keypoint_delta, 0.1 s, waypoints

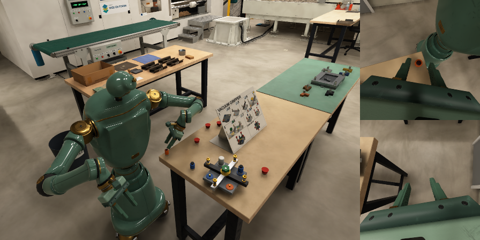R -230 757 545, 51 82 -24, -43 0 -90, 50. L -113 870 1072, -55 82 -18, -29 1 96, 46. Base. Camera 953, -2 55 84, 100 5 0

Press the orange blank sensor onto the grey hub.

R500500501499500497498499498 L494523492 B500500499
